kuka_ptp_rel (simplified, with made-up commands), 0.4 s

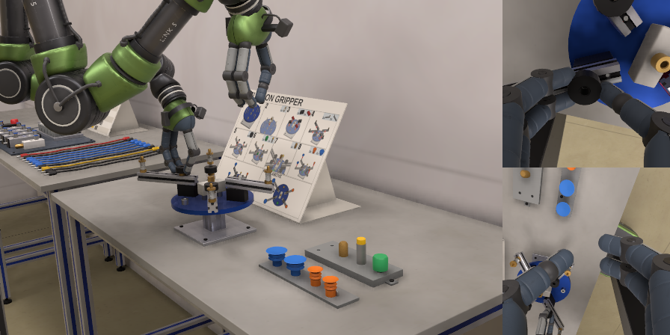R joints 31 4 132 39 -111 137, 424 -348 346, 0 1 -100, -82 -57 0, 23, tips 0 -20 145, 12 20 147, -12 20 146. L joints -29 -13 113 24 -67 142, 368 12 148, 0 0 -100, 43 -90 0, 18, tips 0 18 145, 12 -18 146, -12 -16 146. Torso joints 833. Base. Camera 76 -1347 490, 31 92 -25, 94 -33 -5

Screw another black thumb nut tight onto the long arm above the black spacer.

R: PTP_REL {A1 -0.06, A2 0.03, A3 -0.06, A4 -0.05, A5 0.03, A6 0.02}
R: GRIP(23.1)
L: PTP_REL {A1 3.40, A2 3.04, A3 -2.69, A4 10.49, A5 -12.20, A6 -21.53}
L: GRIP(3.0)
